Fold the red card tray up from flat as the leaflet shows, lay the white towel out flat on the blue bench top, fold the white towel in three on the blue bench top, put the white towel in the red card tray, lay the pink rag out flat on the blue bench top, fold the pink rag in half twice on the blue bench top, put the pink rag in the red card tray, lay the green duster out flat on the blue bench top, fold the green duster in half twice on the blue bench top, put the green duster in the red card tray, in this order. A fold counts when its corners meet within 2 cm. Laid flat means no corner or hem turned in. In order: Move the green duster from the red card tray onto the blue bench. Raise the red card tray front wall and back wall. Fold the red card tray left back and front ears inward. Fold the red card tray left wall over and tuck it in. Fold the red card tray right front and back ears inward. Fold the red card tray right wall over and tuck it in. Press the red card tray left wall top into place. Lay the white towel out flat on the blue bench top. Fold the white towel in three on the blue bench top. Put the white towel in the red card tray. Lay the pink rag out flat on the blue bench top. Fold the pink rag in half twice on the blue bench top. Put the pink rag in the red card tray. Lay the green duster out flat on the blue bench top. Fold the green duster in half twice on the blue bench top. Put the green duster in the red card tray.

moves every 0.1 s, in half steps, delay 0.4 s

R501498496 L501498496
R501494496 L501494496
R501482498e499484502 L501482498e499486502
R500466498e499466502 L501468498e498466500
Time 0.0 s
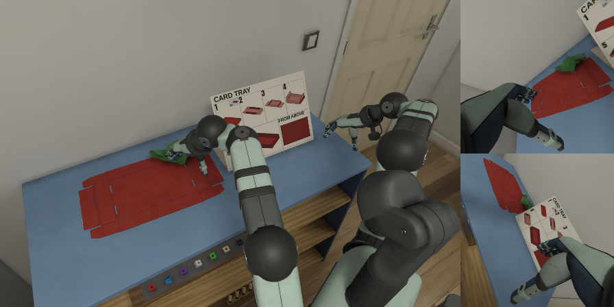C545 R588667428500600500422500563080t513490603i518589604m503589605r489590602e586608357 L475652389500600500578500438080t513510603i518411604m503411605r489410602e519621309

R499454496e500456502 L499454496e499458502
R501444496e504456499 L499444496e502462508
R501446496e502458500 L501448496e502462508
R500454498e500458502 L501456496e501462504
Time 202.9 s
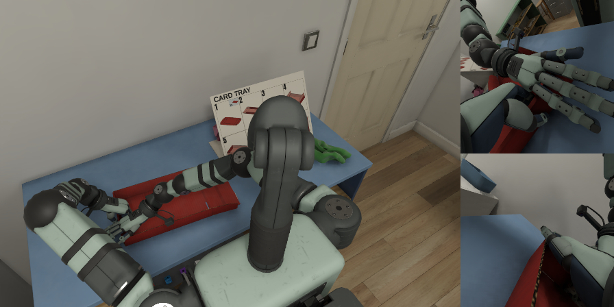C545 R418729372473588462419457460025t549586562i523620581m504629586r485623581e514666402 L409724388490599497405489469002t513467603i517452605m503452604r489454602e414630334

Rr500501499 Lt501486495i501512496m500504499
Rr501500500 Lt501489496i500508497m500503499r500502499
Rr500499500 Lt500494498i500505498m500501500r499500500
R505496497496500499500r500499500 L504498499t500497499i500503499m501500500
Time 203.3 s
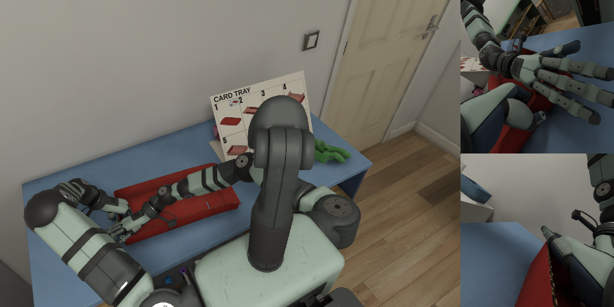C545 R418728370468583455422450462024t547587563i523620581m504629586r485622582e515670402 L410724388490599497405490469001t513467603i517453605m503453604r490455602e414630334

R507492494491500496500 Lt499499499i500502499m500499500
R504490493486500495500r500501500 Lt499500500i500502500
R504490493486498495500 Lt499500500m500499500
R505498495491498496500 Lt500496499i500505499m500501500r501500500
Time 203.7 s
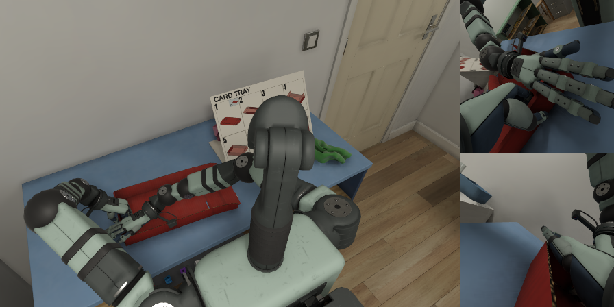C545 R418728370469583454422450463024t547587563i523620581m504629586r485621582e516670402 L410724388490599497405490469003t513468603i518452605m503453604r489455602e414630334

R504508499 Lt500493498i500506498m500502500r501501500
R504510499r500501499 Li500505498
R504510499r500499500 Lt500495499i500504499r500500501
R504514499r500499500 Lt500497499i500503499
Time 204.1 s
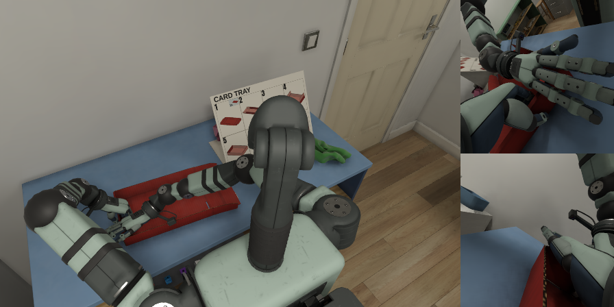C545 R419727369472580446420450467024t547587563i523620581m504629586r485622581e516672401 L410724388490599497405489469005t512470604i518453605m504452604r489455602e414630334

R504516499r500500499 Lt499498499i500502499
R506520499r500499500 Lt499499500m500499500r500501500
R506522499r499500500 Lt500499500i500501500
R506526499r499498503 Lt500499500
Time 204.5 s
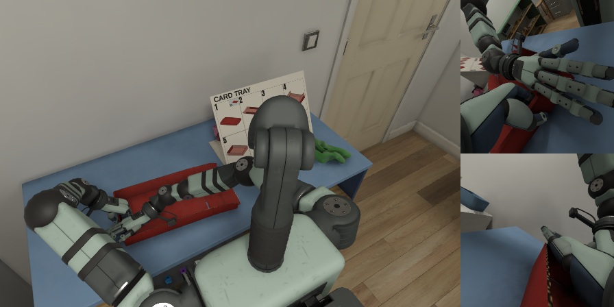C545 R418728369471579446421449467024t547587563i523620581m504629586r485622581e515673401 L410724388490599497405489469003t512469604i518453605m503453604r490455602e414630334

R506530499 Lt501499500i499500500
R508530498 Lm500500501
Rr498498503 Lt501500500
hold
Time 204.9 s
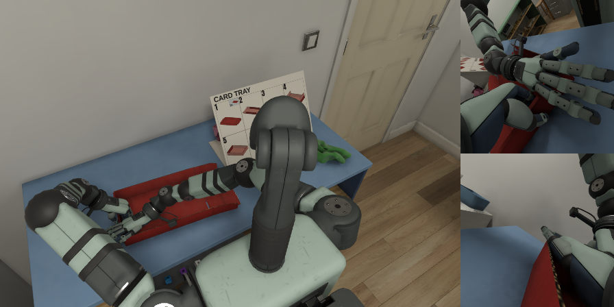C545 R418729369470579447422448466024t547587563i523620581m504629586r486623579e515674400 L410724388490599497405489469005t512471604i518453605m503453604r490456602e414630334

Rr498497504
R507528496r498496505 Lt500499500
R507516496
R505504497
R505490497 Li500501500
R508478498497502495500
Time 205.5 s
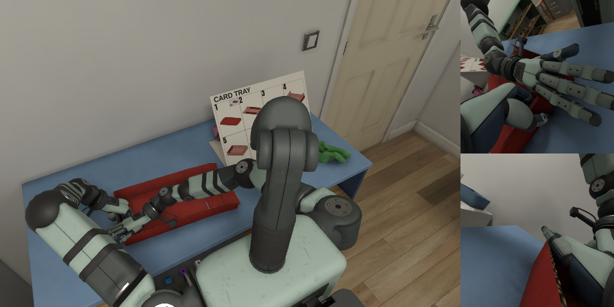C545 R418729369470580448422448465024t546588562i523620581m504629586r486623580e515674400 L410724388490599497405489469006t512472604i517453605m503453605r490456602e414630334

R512464499503504495500r499498502
R516456500513508495500r501501499
R522454507517510494500r501502498
R529452515518510491500r501502497e525434525
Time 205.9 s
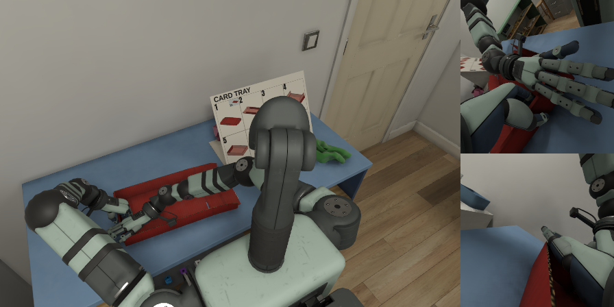C545 R419728369472580447420450466024t547587563i523620581m504629586r484620584e516671402 L409724389490599497405490469006t512471605i517452605m503453605r490455602e414630334

R533452525518510491500
R538454536520510491500r500502498
R542454545522510490500r500502497
R546452550522510490500r500502497
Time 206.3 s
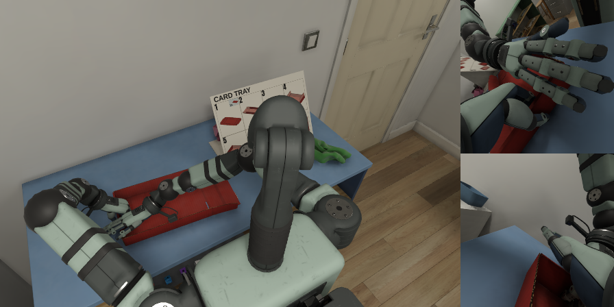C545 R422719371473586457416457467024t547587563i523620581m504629586r485621583e520657407 L410724388490599497405489469006t512471605i517453605m503453605r490456602e414630334

R551452553520510491500
R552452553521510493500
R552454551523512492500
R547458548522510490500r500502497
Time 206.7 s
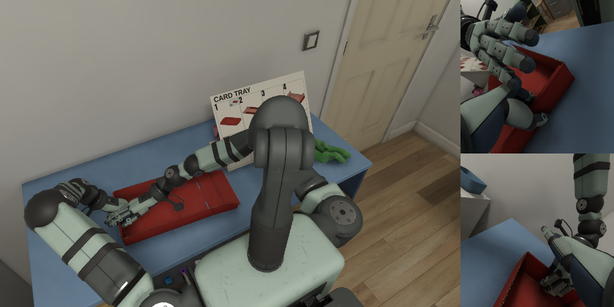C545 R430709380476593473411468468024t547587563i523620581m504629586r485621583e529640410 L410724389490599497405489469006t512471605i517453605m503453605r490456602e414630334

R530474530513506493500
hold
R502500501
hold
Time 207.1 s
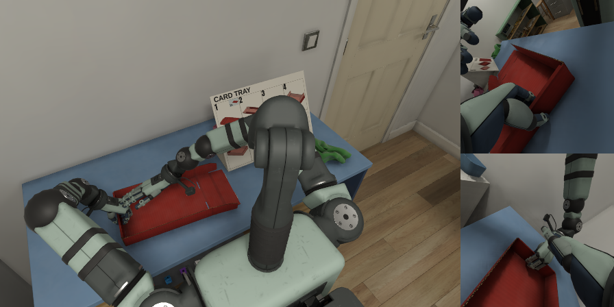C545 R441699392481598491407479471024t547587563i523620581m504629586r485620585e538625409 L410724389490599497405489469006t512471605i517453605m503453605r490456602e414630334

hold
Rt507495503i499497504m500499502
Rt519475516i498488512m500491509r501500500
Rt514450531i496478518m500479515r502489509
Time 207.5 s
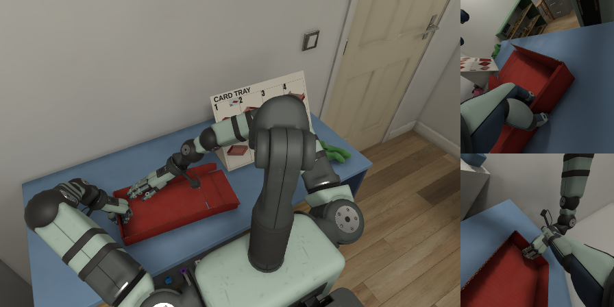C545 R444697395483598495406482472024t547587563i523620581m504629586r485619585e539624409 L410724389490599497405489469006t512471605i517453605m503453605r490456602e414630334

Rt488428539i496477517m500466517r503481514
Rt455424529i497480512r503477513
Rt453445513i499487506m499483505r502485507
Rt470469501m499492501r501492502
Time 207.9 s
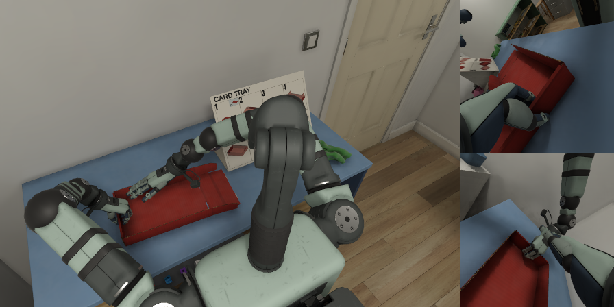C545 R444697395483598495406482472030t559576570i521614589m504624591r486619586e539624409 L410724388490599497405489469006t512471605i517453605m503453605r490456602e414630334

Rt489487497r500496500
Rt493495498r500497500
R508498500500502502500 L501498498t501496499i500502499m500501499r500501499
R535494508500508502500t496500500 L499498494t501492498i500504499m500502499
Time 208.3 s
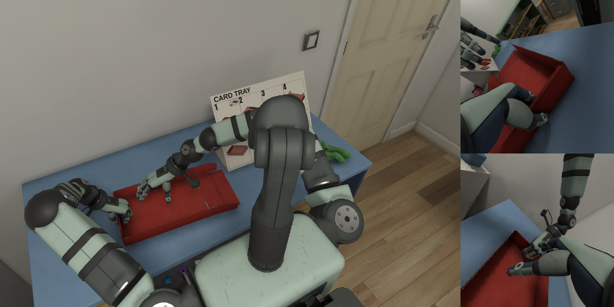C545 R444697395483598495406482472080t522497606i518590604m503593605r489594602e539624409 L410724388490599497405489469006t512471605i517453605m503453605r490456602e414630334

R562490515501512504500 L493498489t501488496i500507498m500503499r500502499
R570492515499514504500e570498517 L489496482t501486495i500508497m500504499
R567494512499514504500 L483496475t501488496
R569494512499516504500 L475498467t501489496
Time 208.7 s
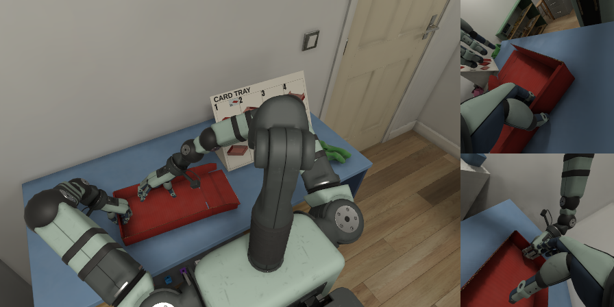C545 R445697395482598495405482473080t513489603i518589604m503590605r489591602e542623410 L409724388490599497405489469005t513471605i517453605m503453605r490456602e414630333

R569492512499516504500 L470498462t501491497i499506498m500502499
R569494512499514504500 L467498461t500492497
R568496510499514504500 L470496462t500493498i500505499m500501500
R571496511499514504500 L470498464t500494498
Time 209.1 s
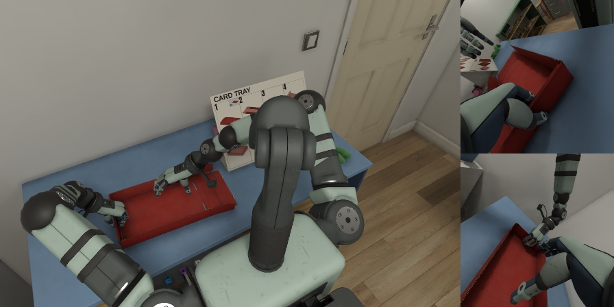C545 R459696399479598497404478484080t512490603i518589604m503590605r489591602e558622412 L406724384490599497405489469002t513469604i518454605m503455605r490456602e412629330

R563496511501514504500 L473500468i500504498
R536498505500508502500 L483500482t500495498i500504498r500499500
Lt499496499i500503499m501500500
Lt499497499
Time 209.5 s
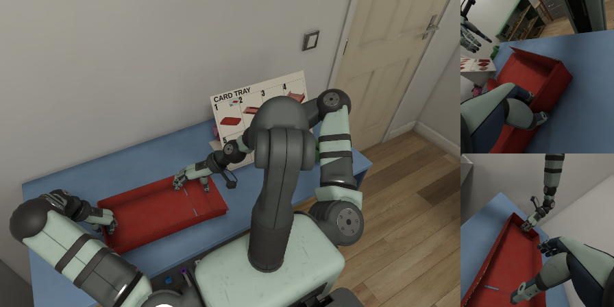C545 R474695402475597499403475495080t512489603i518589604m503590605r489591602e575622412 L399724376490599497405490469003t513469604i517453606m503455605r490457602e410628326

Lt500494498i499504498m500501499
Lm500501499
R503498497
L505496497t500492498i500505499m500502499
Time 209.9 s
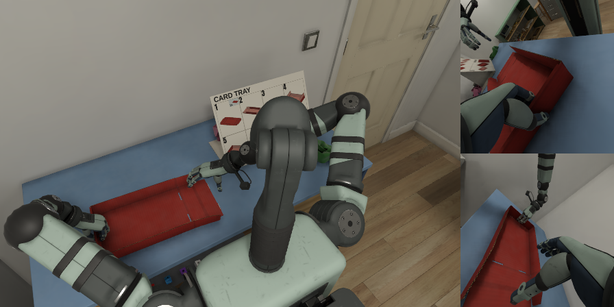C545 R480694403473596500404473500080t512489603i518589604m503590605r489591602e580623411 L395724373490599497405489469003t513470604i518453605m503455605r490456602e409629325

R503498497 Lt500488497i500508498m500503499r500501500
Lt501485495i500510497m500504498
Lt500486495
R502498500 Lt500490496i499507497
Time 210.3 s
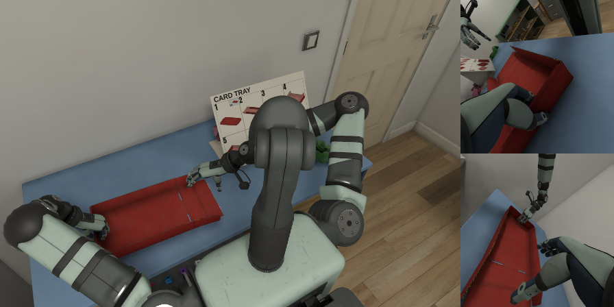C545 R480694403474596500404474500080t512489603i518589604m503590605r489591602e580623411 L395724373490599497405489469003t513470604i517453605m503455605r490456602e409629325

Lt499493498i499505498m500502499
L502490500t500497499i500503499m500501500
L502478500t501500500i501500500m500499500r500499500
R501500496 L502464500t501500500i501499500
R502500491 L502450501t500499500i500501500
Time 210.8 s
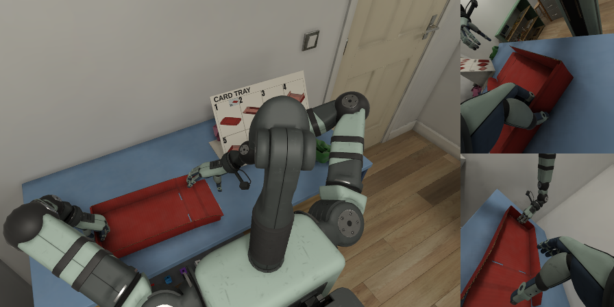C545 R480694403474596500404474500080t512489603i518589604m503590605r489591602e580623411 L396724373490599497405489469002t513469604i517454605m503455605r490456602e409629325

R500502485500502502500 L507444502i499500500
R497506478499504504500 L516444504t499500500i500499500m500499500r500499500
R495512470500502506500 L524456513501494498500t499504499i500495499m500496500r500495500
R494514468501502506500 L530474521504482493500t499509499i500490499m500491500r500489500
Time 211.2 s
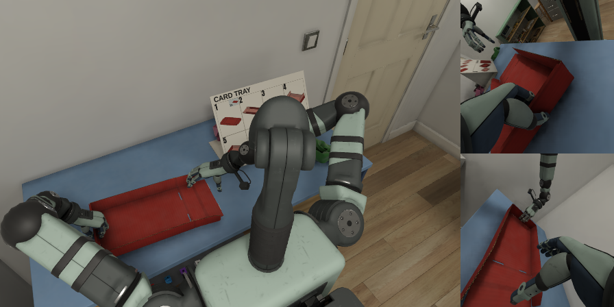C545 R480694402474596500404474500080t512489603i518589604m503590605r489591602e580622411 L396717373490599497405489469005t514471605i518452606m503454605r490456602e410624323

R492512467501504506500 L537488524505474488500t500512499i500489499m500489500r500491500
R491510465500504506500 L544494526505474488500t500512500i500489500m500487500r500489500
R493512463500504508500 L546504526505474488500t500511500i500490500m500488500r500489500
R495512462500504508500e477522514 L543512522506474490500t500511500i500489500m500488500r500489501
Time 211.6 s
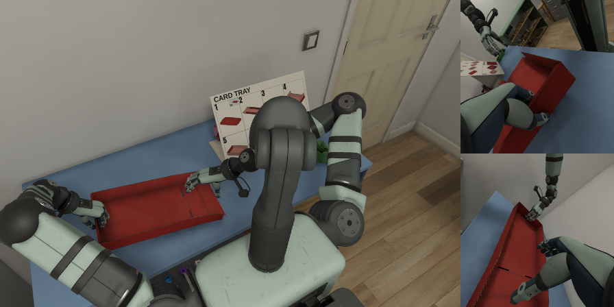C545 R479697397470595501405470502080t512489603i518589604m503590605r489591602e577624412 L400708376492600498407492463012t513474604i518448605m503450605r490451602e412619320

R496512466500504506500 L533524515504480493500t500507500i500492500r500488500
R497514470500504506500 L522538507r500492500e485528506
R496518476 L514548505
R498520484500500502500 L505552503
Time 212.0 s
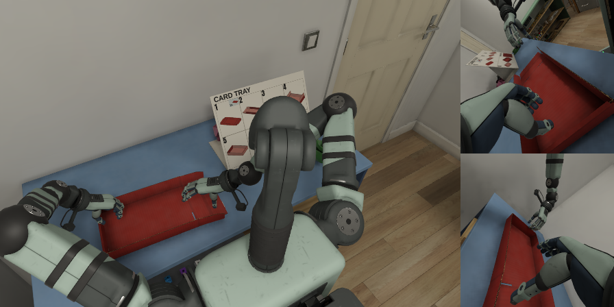C545 R477699389465594502406465505080t512489603i518589604m503590605r489591602e572626414 L410709382501600501416501445040t513487604i518435605m503435605r489437602e410620316

R500522492 L502546501
R501524496 L504534499
R501524498 L501522498
R502524500 L500518498
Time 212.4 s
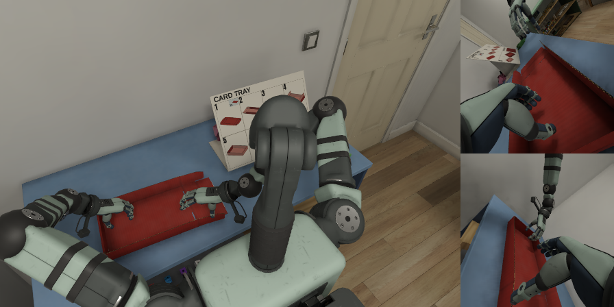C545 R475703384462593502408462507080t512489603i518589604m503590605r489591602e568631417 L413719384503600502419503442048t513491604i518430605m503431605r489430602e408626319

R502526501 L500516500
R502526501 L502514500
R502518501 L501512498
R502506500 L501512498
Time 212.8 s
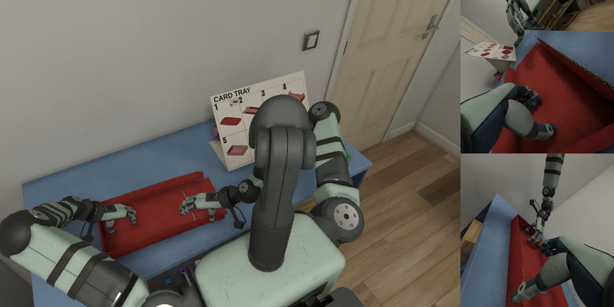C545 R475709384462593502408462507080t512489603i518589604m503590605r489591602e566637419 L412725384503600502418503442048t513491604i518430605m503431605r489430602e407630321

Lt499498501
hold
Lt499497501
R500500500
